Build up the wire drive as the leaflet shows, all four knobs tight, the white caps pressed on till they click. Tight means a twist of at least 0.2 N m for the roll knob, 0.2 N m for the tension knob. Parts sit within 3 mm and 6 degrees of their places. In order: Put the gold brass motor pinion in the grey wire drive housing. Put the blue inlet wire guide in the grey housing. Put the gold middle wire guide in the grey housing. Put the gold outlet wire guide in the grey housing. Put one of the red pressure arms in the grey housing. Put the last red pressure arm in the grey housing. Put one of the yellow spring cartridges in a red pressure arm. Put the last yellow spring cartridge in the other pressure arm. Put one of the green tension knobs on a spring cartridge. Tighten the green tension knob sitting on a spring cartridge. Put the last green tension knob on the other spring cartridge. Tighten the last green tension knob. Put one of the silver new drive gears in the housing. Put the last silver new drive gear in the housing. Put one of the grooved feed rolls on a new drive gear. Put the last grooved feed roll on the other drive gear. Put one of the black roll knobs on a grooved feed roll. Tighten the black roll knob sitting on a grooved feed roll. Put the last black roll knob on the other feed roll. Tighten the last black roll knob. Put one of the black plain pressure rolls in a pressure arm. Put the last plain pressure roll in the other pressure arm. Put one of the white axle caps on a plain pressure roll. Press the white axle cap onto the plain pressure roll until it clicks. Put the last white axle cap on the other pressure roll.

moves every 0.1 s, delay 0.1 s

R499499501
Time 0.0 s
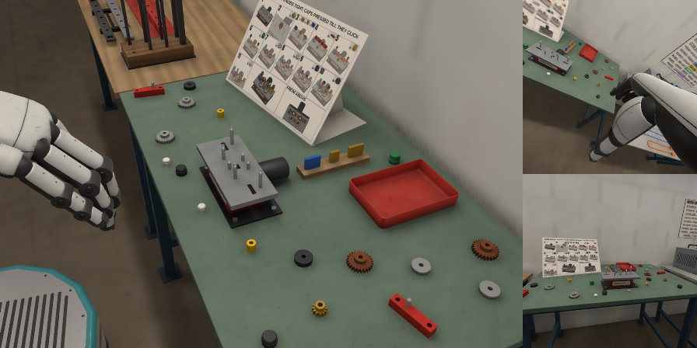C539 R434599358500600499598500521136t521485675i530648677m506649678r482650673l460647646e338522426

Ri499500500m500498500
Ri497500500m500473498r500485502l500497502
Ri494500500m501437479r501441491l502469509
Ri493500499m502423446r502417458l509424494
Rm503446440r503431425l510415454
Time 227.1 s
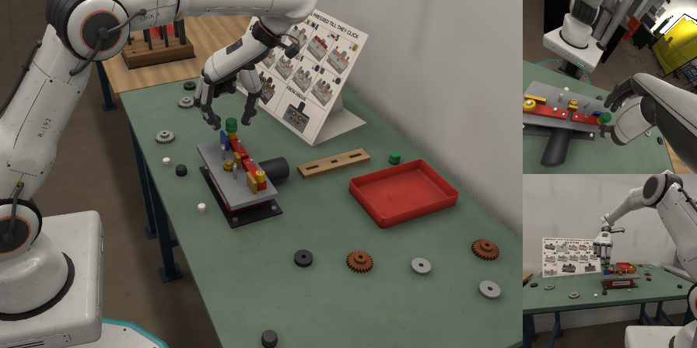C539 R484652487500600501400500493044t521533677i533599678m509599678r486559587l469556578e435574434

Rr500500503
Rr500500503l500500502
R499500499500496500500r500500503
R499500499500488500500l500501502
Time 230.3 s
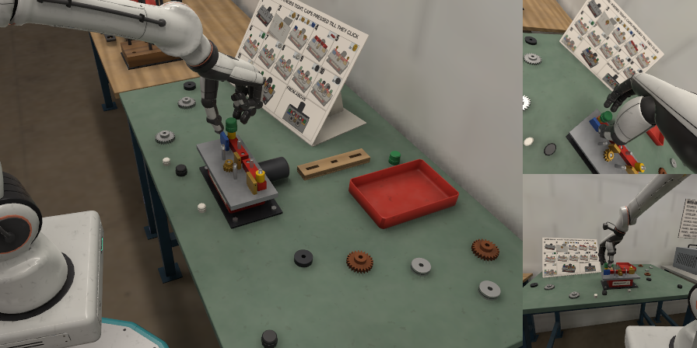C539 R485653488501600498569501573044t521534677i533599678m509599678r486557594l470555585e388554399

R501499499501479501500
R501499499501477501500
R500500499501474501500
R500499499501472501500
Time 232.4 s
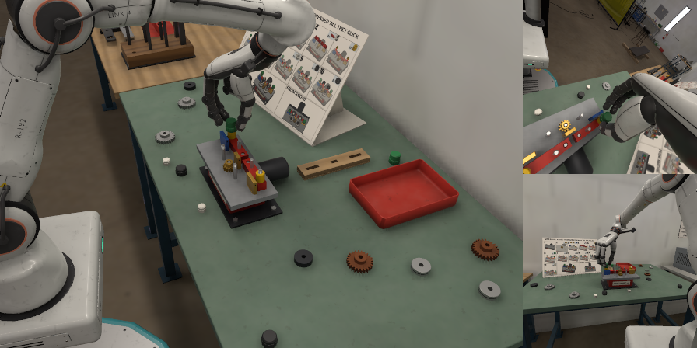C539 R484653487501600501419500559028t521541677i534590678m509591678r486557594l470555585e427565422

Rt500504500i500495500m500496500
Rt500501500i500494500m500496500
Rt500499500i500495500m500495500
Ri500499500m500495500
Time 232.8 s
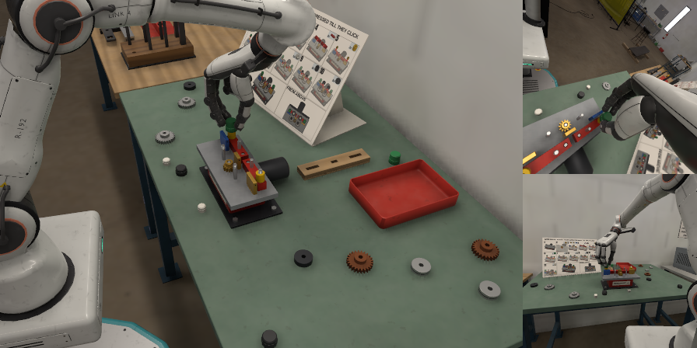C539 R484653487501600501419500559020t521544677i534584678m509587678r486557594l470555585e427565422

R499499498500507500500t500502499i500498499m500500499
R500499498500516500500t501508498i499496499m500499499r500500498l501500498
R500499498500524500500t501513497i499494498m500497498r500500496l501500496
R499499499501531500500t502514497i499493498m499494498r500500496
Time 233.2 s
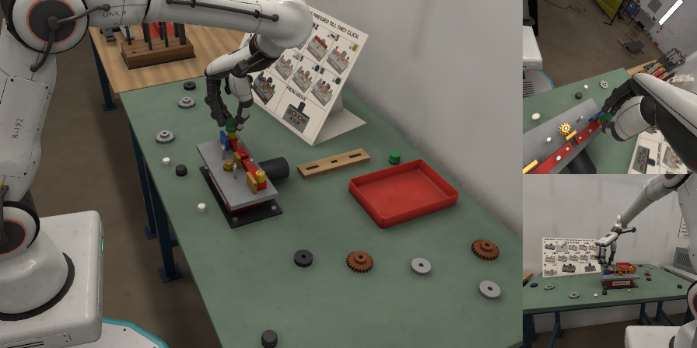C539 R484653487501600500426500568018t521544676i534583678m509586678r486557594l470555585e425564420

R499499499501537499500t502512497r500500496l501501496
R499499498501540499500t502512497r500500496l501501496
R499499498501540498500i498494498m500495498r500500496
R499499498501539498500r500501496l500501497
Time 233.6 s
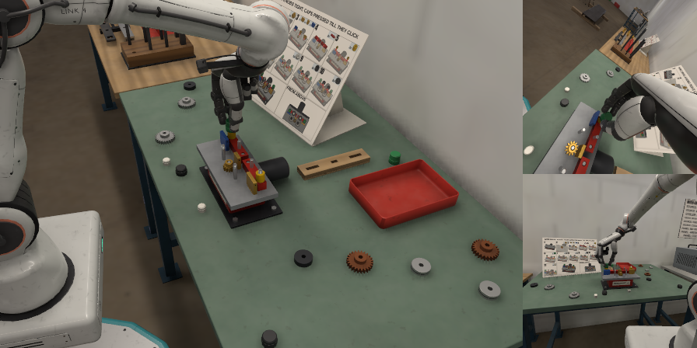C539 R484653488500600499471500596016t521546676i534582678m508585677r486557588l471556579e413558412

R499499498501537498500r500501496l500501497
R499499498501533498500
R499499498500529498500r500501496l500501497
R499499498500527499500
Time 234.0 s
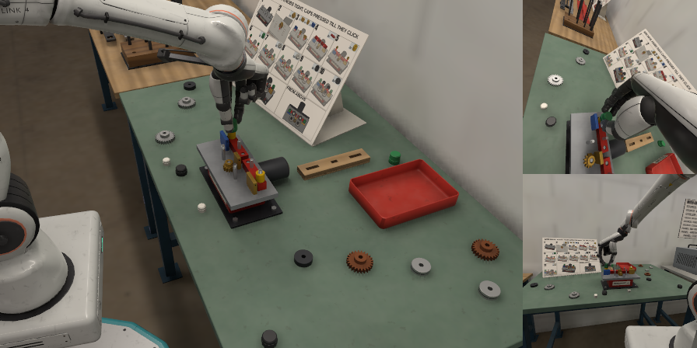C539 R484653488500600499525500597016t521547676i534582678m509585678r486558584l470558575e397555405

R499499499500524499500
R499499498500521498500i498492497r499502498l500501499
R499499498500519499500
R499499498500518499500
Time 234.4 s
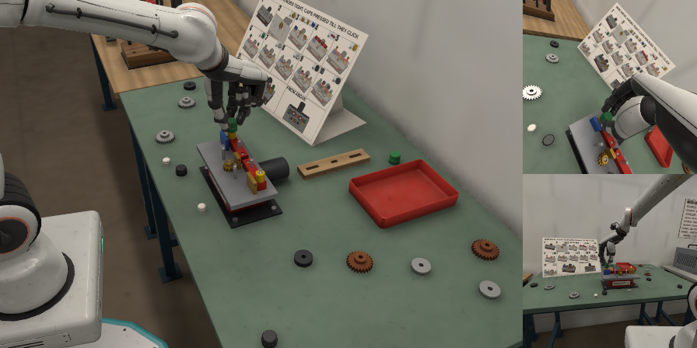C539 R485653488500600499558500581016t521547676i534583678m509586678r486559581l469559573e390554401

R500499498499517499500
R499499498499517499500
R499499498500517499500
R499499498500517500500
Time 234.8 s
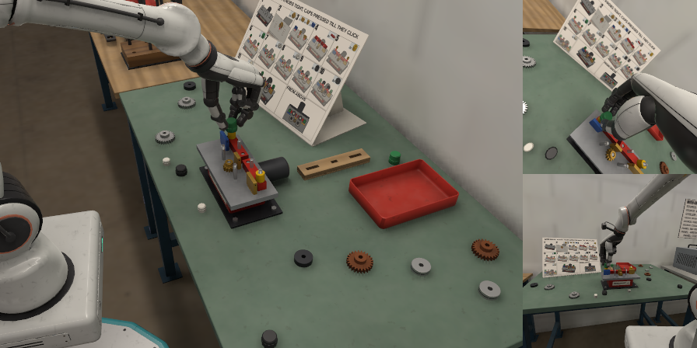C539 R485653488500600499578500563016t521547676i534583678m509586678r486560580l469559573e388554399

R499499498499519500500
R499499498499521500500
R499499498499525500500
R500499498499530500500
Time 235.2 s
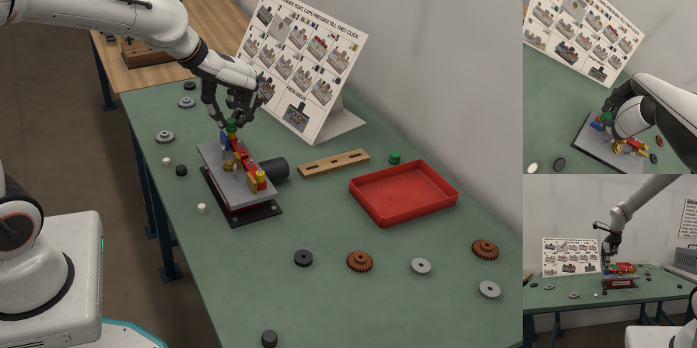C539 R485653488500600500592500538016t521548676i534584678m509586678r486560580l469559573e388554399

R500499498499535499500
R500499498499539500500
R500498498499540500500
R500499498498540500500
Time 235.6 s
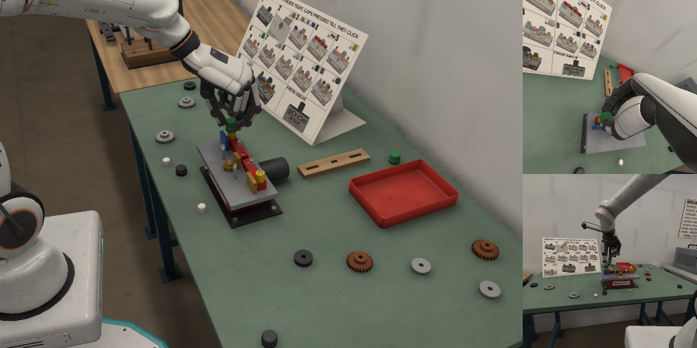C539 R485653487500600500599500487016t522548676i534584678m509585678r486560580l469559572e394554406

R499499498498540501500
R499499498499541501500
R499499497499541501500
R499499497499540502500
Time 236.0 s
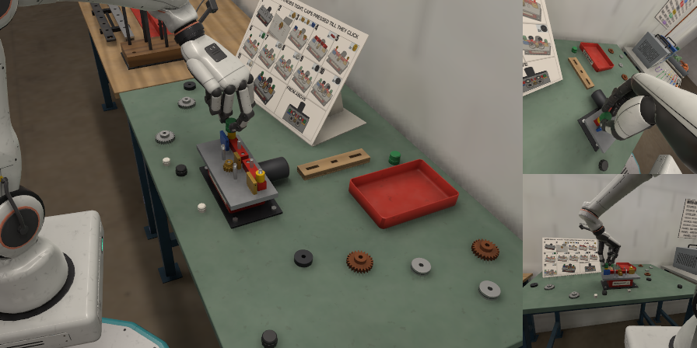C539 R485653487500600500573500432016t523547676i534583678m509584677r486560580l469559572e403558421

R499499497499540502500t499511497r500501499
R499499497499541501500
R498499498500541501500
R499499498500540501500
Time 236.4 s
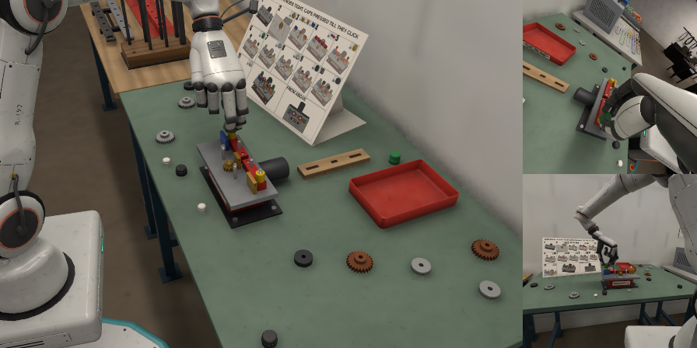C539 R485653486500600500519500402016t523546677i534583678m508583677r486560579l469559572e415565436

R499499498500540502500
R498499498501541502500
R498499498501540501500
R498499498501540501500
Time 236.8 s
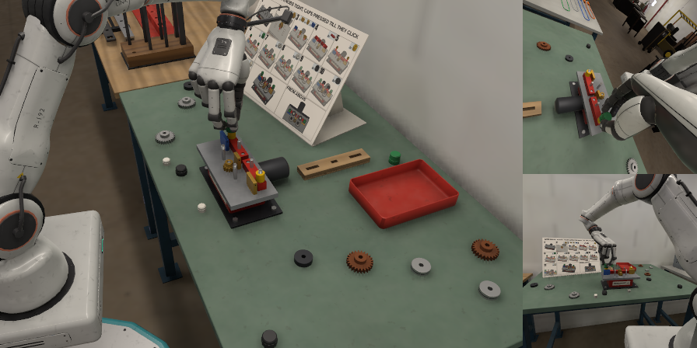C539 R485653486500600500459500409016t522545677i534582678m508583677r486561579l469559572e426573442

R498499498501541501500
R498499499501540501500
R498499499502536501500
R498499499502532501500
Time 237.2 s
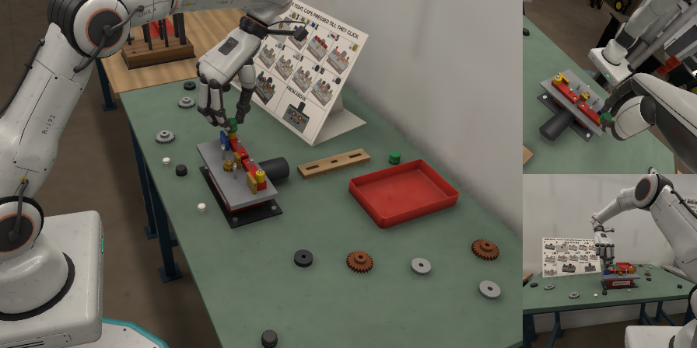C539 R484653487501600500413500450016t521545677i534582678m508583677r486561579l469559572e434576440

R499498499502526501500
R499498499502520501500
R498498499502512500500
hold
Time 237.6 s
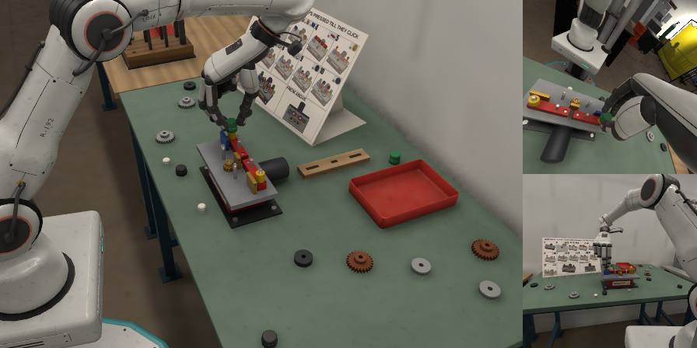C539 R484653487500600499401500489016t520545677i534582678m508584677r486561579l469559572e436575435

hold
Rt501511497i499495499m500497499
Rt500504499i500498500m500499500
Rt500499500i500501500m500501500
Rt500499500
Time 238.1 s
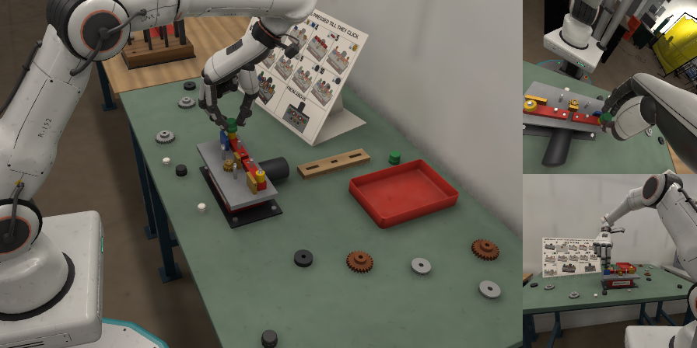C539 R484653487500600500400500493017t520545677i534582678m509584677r486561579l469559572e435574434

R499499499t500499500i500502500m500502500
Rt500499500i500502500m500503500
R500499499501500500500t500496500i500505500m500505500r500500501l500500501
Rt501490500i500513500m500510501r500496504l500500504
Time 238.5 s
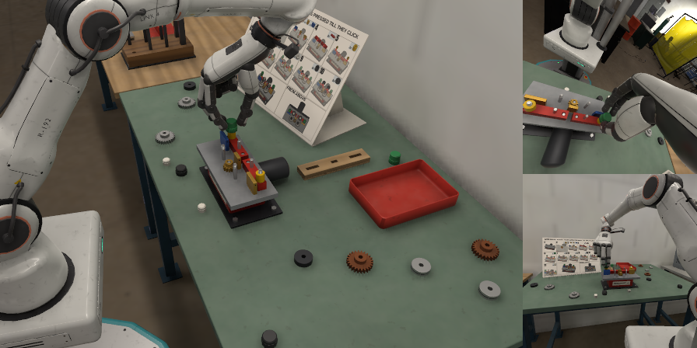C539 R484653487500600501400500493021t520542677i534584678m509586677r486561579l469559572e435574434

Ri500514500m500511501r500497509l500499505
Rt501495500r500499506l501497508
Rr500500504l501498505
Rt500501500r500500503
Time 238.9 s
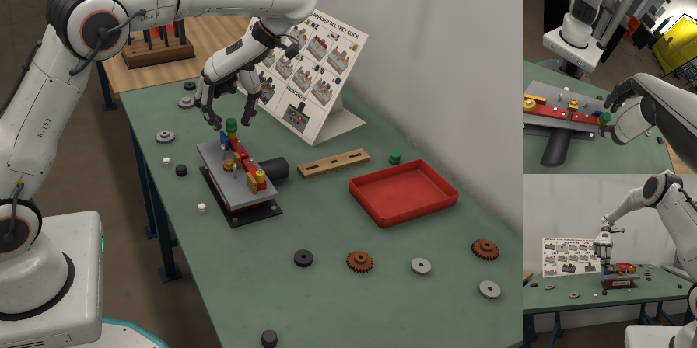C539 R484653487500600501400500493044t521533677i534598678m509598678r486557587l469558578e435574434

Rm500501500l500500502
Rr500500503l500500502
R499500498500499500500r500500503l500500502
R499500498500493500500r500500503l501499502
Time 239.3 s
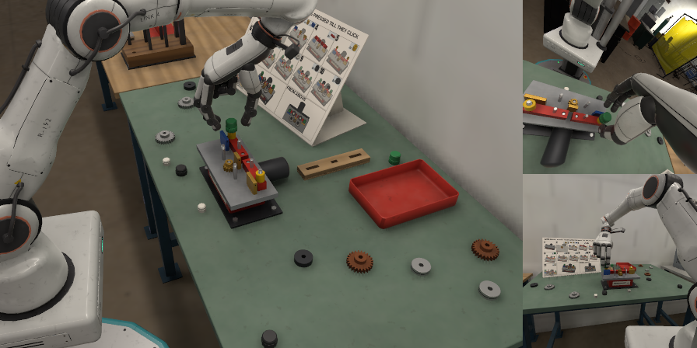C539 R484653487500600501400500493044t521534677i534599678m509599678r486557590l469557582e435574434

R499500499500484500500r500500503
R499499499500474500500
R499500499500466500500
R500500499499459499500
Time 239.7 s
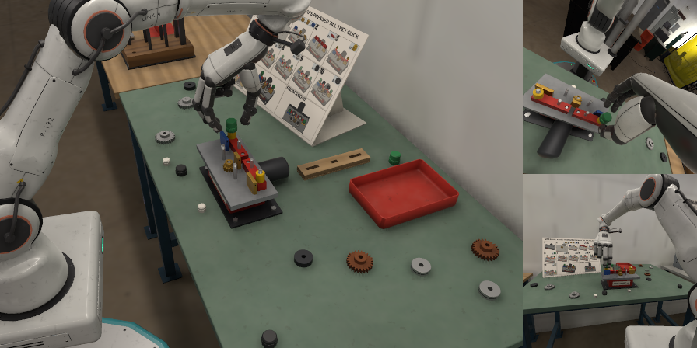C539 R484653487499600502405500470044t521534677i534599678m509599678r486557594l470556584e435575437

R499500499499454499500
R498499500499452499500
R499499499498452499500
R499499499498452499500
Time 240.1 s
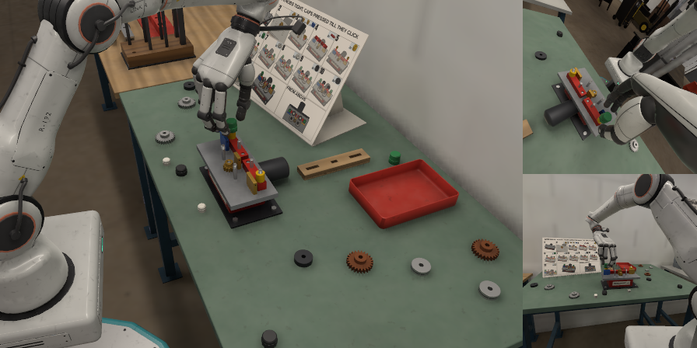C539 R484653486499600503444502417044t521534677i534599678m509599678r486557594l470556584e429574442

R499499499499451499500
R499498499499452499500
R499498499499452499500
R499498499500451499500
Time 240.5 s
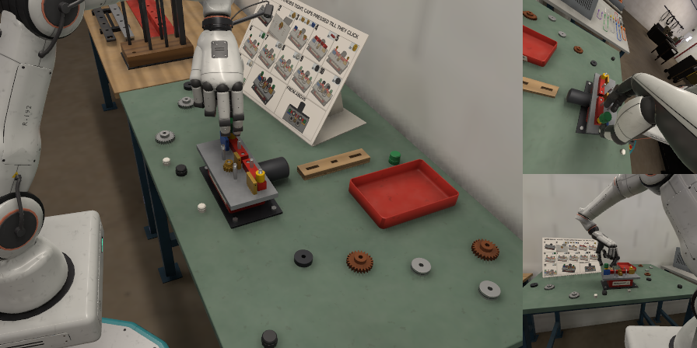C539 R485653486498600500514501401044t521534677i534599678m509599678r486557594l470556584e416566437

R498498499500452499500
R498498499500452499500
R499498499501452499500
R499498499501452499500
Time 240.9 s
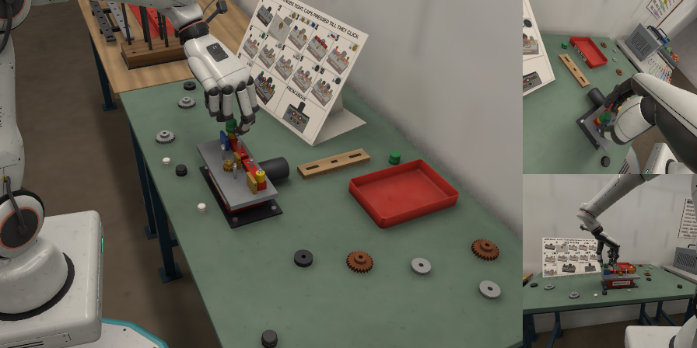C539 R485653487498600498577500436044t521534677i534599678m509599678r486557594l470556584e403558421

R499499499501452499500
R499499499502457499500
R499498498502463499500
R499498498502467500500
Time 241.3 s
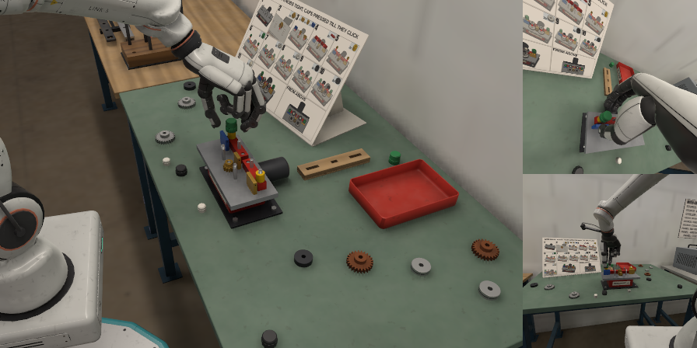C539 R485653487499600497600501502044t521534677i534599678m509599678r486557594l470556584e393554404

R499498499502472500500
R500499499502476499500
R500499498502479499500
R500499498502480500500
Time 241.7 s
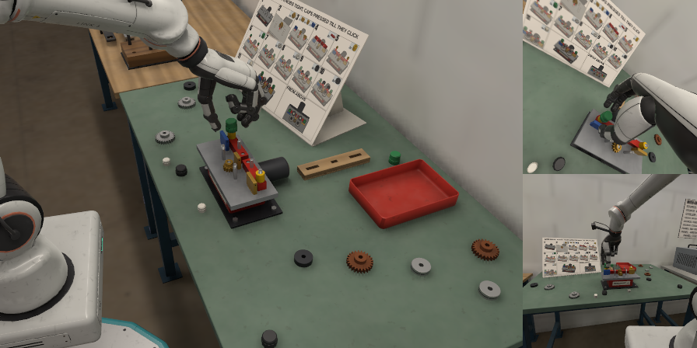C539 R485653488500600497589501545044t521534677i534599678m509599678r486557594l470556584e388554399

R501498499501481500500
R501498499501482500500
R500499499501481501500
R500500499501480501500
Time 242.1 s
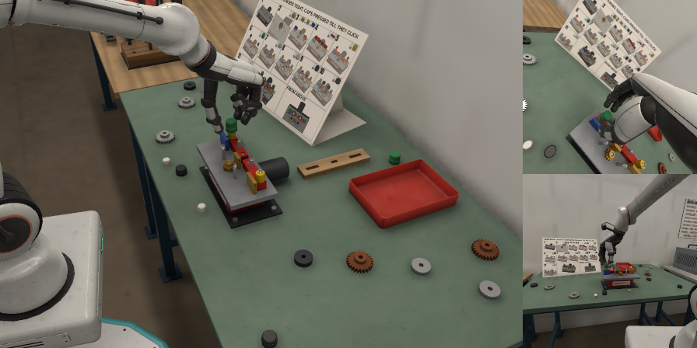C539 R485653488501600498572501569044t521534677i534599678m509599678r486557594l470556584e388554399

R500500499501480501500
R500499499501478501500
R500499499501476501500
R501499500501474501500
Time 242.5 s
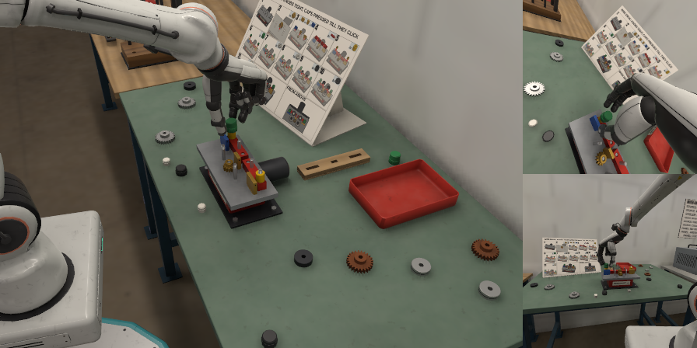C539 R484653488502600498547501588044t521534677i534599678m509599678r486557594l470556584e392554402

R500499499501470501500
R500500499501466501500
R500500499501462501500
R501500499500458501500
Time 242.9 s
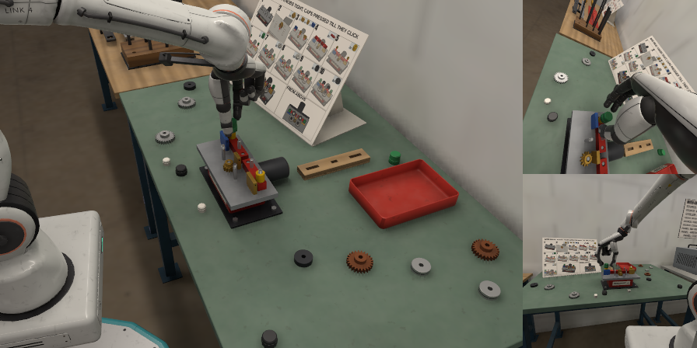C539 R484653488503600500503500600044t521534677i534599678m509599678r486557594l470556584e402555407

R501500499499457502500
R501501499499459502500
R500501499499463502500t500505500i500496500m500495500
R500500500499471502500t500506500i500495500m500494500
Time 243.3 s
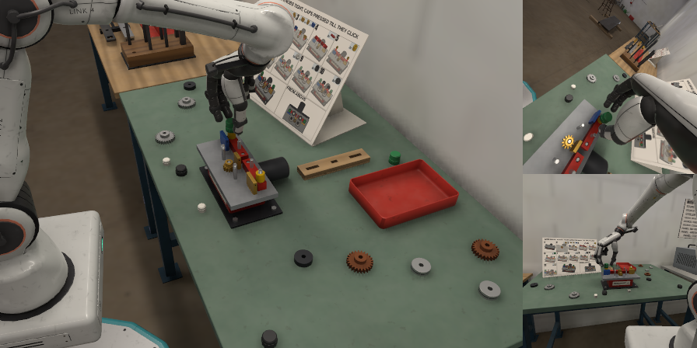C539 R484653487503600501442501582044t521534677i534599678m509599678r486557594l470556584e419560416

R500499500499479502500i500495500
R499500500499490502500t500504499m500498499r500500499
R499500499499497501500t500501500m500499500r499500500
hold
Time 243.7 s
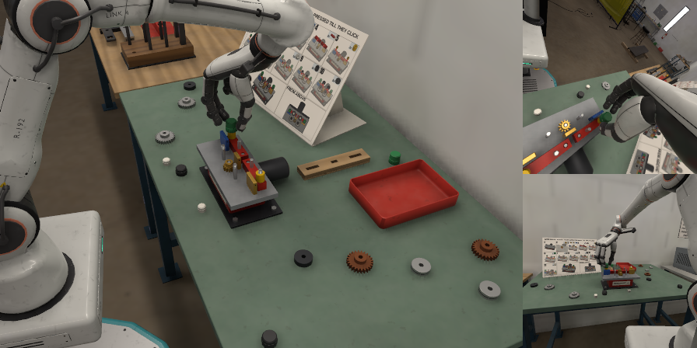C539 R484653487501600502419500559032t521540677i534594678m509593678r486557594l470556584e427565422

Rt500499500
Rt500503500i500496500m500496500
Rt500505500i500495500m500494500r501500500
Ri500495500
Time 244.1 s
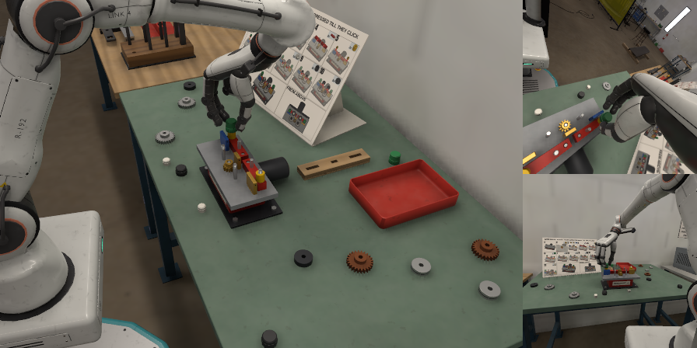C539 R484653487501600501419500558028t521542677i534591678m509591678r485557594l470556584e427565422

Rt500505500i500495500m500494500
Rt500499500i500495500m500494500
Ri500494500m500494500
R499499499500503500500i500494500m500500499
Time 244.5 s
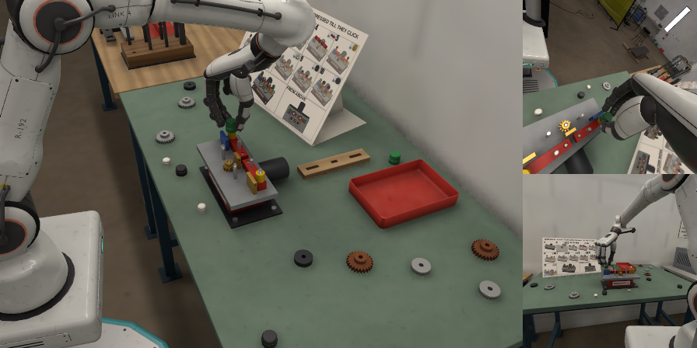C539 R484653487501600501419500558020t521543677i534585678m509585679r486557594l470556584e427565422

R500500499500510500500i500494500
R500500498500519500500t500502500i500499500m500498499
R500499498500528500500t500507499i499497499m500495499r500500499l500500499
R500498498501533499500t501512497i498496498m500493498r500500496l500500496
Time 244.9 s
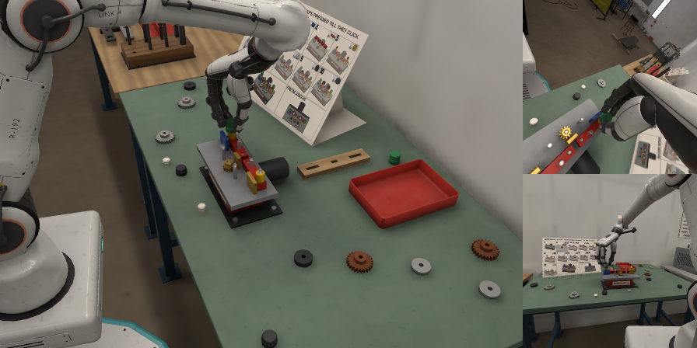C539 R484653488500600500433500574018t521543677i534581679m509585678r486557594l470556584e425563420

R500498498501538498500t502513496i498494497m500491496l501501496
R500498498501540498500r500500496l501501496
R500498498501540498500r500500496l501501497
R500497498501539498500t503511497r500500496l500501497
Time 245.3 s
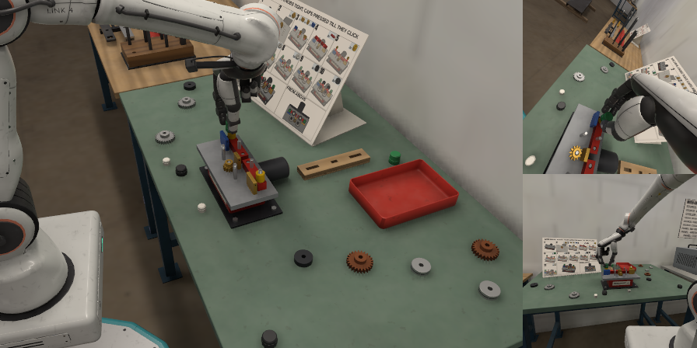C539 R484653488500600499483501599016t520545676i534580678m509585678r486557589l470557580e411557412

R500497498501536498500r499501496l500501497
R500497498501532498500m499489496r499501496l500501497
R500498497500529498500
R501498497500525498500t506511498i499495499r500501496l500501497
